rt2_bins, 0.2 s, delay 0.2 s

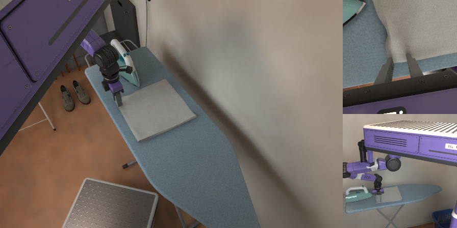R 513 -54 899, 0 0 -100, -71 -70 0, 33. Camera -186 -484 1814, 59 15 -79, 23 -97 -1

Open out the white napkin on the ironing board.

0 128 128 124 128 128 128 178
